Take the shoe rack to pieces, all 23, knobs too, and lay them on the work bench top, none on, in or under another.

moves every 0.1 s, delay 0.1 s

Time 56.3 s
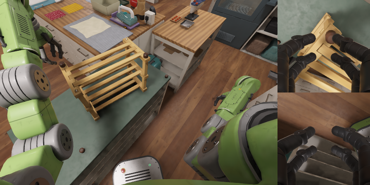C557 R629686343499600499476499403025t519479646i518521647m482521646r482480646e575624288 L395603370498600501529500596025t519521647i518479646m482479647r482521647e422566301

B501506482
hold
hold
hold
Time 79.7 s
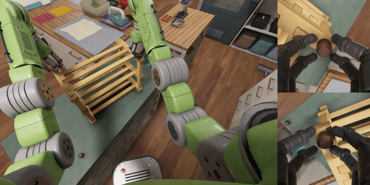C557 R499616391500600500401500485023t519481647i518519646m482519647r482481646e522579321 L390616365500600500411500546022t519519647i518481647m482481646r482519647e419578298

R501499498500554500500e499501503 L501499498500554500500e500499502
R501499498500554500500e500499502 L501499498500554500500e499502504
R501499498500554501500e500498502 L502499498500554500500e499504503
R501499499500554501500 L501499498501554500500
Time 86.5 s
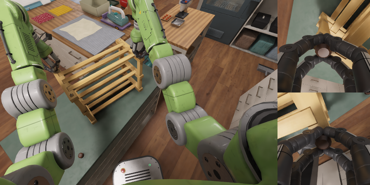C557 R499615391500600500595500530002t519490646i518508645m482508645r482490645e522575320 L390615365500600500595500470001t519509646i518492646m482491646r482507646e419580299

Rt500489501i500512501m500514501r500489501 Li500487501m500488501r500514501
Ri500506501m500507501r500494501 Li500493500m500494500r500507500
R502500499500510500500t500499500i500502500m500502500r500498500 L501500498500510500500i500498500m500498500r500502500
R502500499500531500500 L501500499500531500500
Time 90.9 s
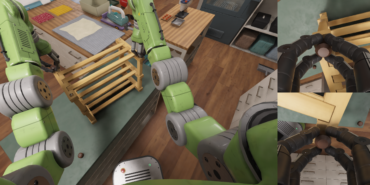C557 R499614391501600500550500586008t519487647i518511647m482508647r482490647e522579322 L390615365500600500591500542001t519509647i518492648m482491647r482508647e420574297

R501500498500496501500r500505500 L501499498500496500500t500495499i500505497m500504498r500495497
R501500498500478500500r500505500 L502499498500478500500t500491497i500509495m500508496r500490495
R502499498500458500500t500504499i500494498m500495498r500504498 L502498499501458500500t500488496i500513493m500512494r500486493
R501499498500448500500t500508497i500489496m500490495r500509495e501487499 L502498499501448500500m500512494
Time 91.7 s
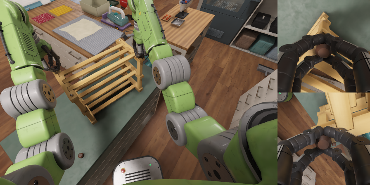C557 R499616391501600500437500577000t519493645i518507646m482504647r482493646e522576320 L390616365500600500493500600000t519506647i518494646m482493646r482505646e419580298

R502498498500446500500 L502498498500446500500
R501498498500446500500e500499502 L502498498500446500500e499501503
R501498498500446501500e499502503 L501498498500446500500e500498503
R501498498500446500500e500502503 L501498498500446500500e499498503
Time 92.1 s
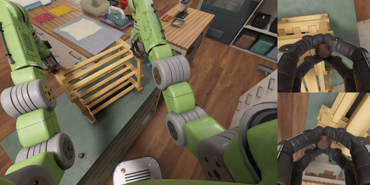C557 R499615391500600500402500519000t519493645i518507646m482504647r482493646e522576320 L390616365500600500431500572000t519506647i518494646m482493646r482505646e419579298

R502498498500446500500e498500503 L502498498500446500500e499499503
R502498498500445500500e499500503 L502498498500445500500e500498503
R502499498500446500500 L501498498500446500500
R502499498500446500500e500497502 L501498498500446500500e499501505
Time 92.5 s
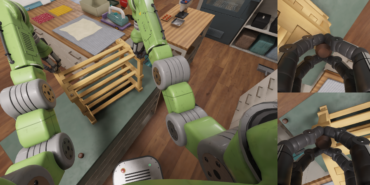C557 R499616391500600500418500443000t519493645i518507646m482504647r482493646e522576320 L390616365500600500400500501000t519506647i518494646m482493646r482505646e419580298

R501498498500446500500e500500503 L501499498500446500500e499499504
R501499498500446500500e499502503 L502498498500446500500e500497502
R501499498500445500500e499502503 L502498498500446500500e500498502
R502499498500445500500e499502503 L502498498500446500500e499499503
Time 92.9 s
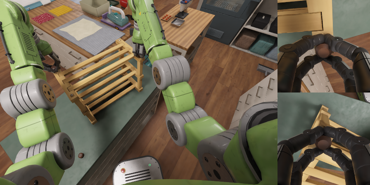C557 R499616391500600500494500400000t519493645i518507646m482504646r482493646e522577320 L390616365500600500437500423000t519506647i518494646m482493646r482505646e419579298

R502498498500446500500e499501502 L501498498500445500500e499500503
R502498498500446500500 L501498498500445500500e499501504
R502499498501446500500e500497502 L501499498500446500500t499491496e499502504
R501499498501446501500e500501502 L502500498500446500500e500502503
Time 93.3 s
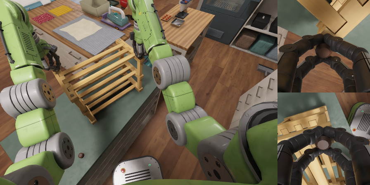C557 R499616391500600500559500420000t519493645i518506646m482504647r482493646e522576320 L389616365500600500502500400000t519506646i518494646m482496645r482502645e419580299

R501500498500446500500e499503504 L502500498500446500500e500501503
R501498499500446500500e499501504 L501498499500446500500e500498502
R501500499500445500500 L501499499500446500500
R502500498500446500500e500497502 L501499498500446501500e500504503
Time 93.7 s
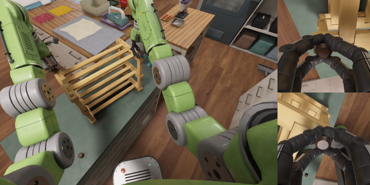C557 R499616391500600500600500497000t519493645i518506646m482504647r482493646e522576320 L389616365501600500579499439000t519506646i518494646m482496645r482502645e419580299

R502499498500449500500 L502499498500449501500
R501499498500468500500 L502499498500468500500
R501499498500488500500
Rt499505498i500491496m500487494r500512495 Lt499492496i500512495m500508497r500493496
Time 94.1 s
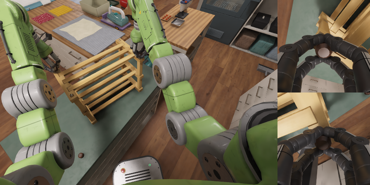C557 R499615391501600499594500535000t519493645i518506646m482504647r482493646e522574320 L390616365500600499596499473000t519506646i518494646m482496645r482502645e419580299

Rt499503499i500493497m500489496r500510496 L501499499501500500500t499494497i500510496m500506498r500495497
hold
Rm500489495 L502499498500500500500
L502498498
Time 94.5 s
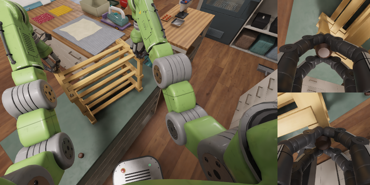C557 R499615391501600499594500534000t519493646i518506646m482504647r482492647e522574320 L390616365501600500596499473000t519506647i518494647m482497645r482503645e419581299

hold
hold
R501495499 L501495498
R501492499 L501492498
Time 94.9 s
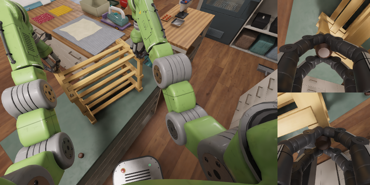C557 R499615391501600499594500534000t519493646i518506646m482504647r482492647e522573320 L390615365501600500596499473000t519506647i518494647m482497645r482503645e419580299

hold
R502498498 L502497498
hold
hold
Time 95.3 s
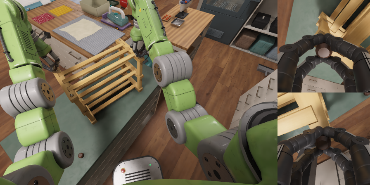C557 R499613391501600499594500534000t519493646i518506646m482504647r482492647e522572320 L390614365501600500596499473000t519506647i518494647m482497645r482503645e419579299

hold
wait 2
R500499499
hold
R501499498
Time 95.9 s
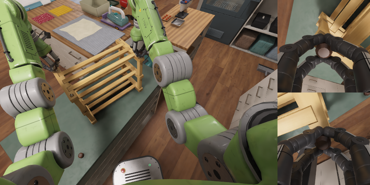C557 R499613391501600499594500534000t519493646i518506646m482504647r482492647e522572320 L390614365501600500596499473000t519506647i518494647m482497645r482503645e419579299

hold
hold
R501493499 L501495499
R501487498501501501500 L501491498
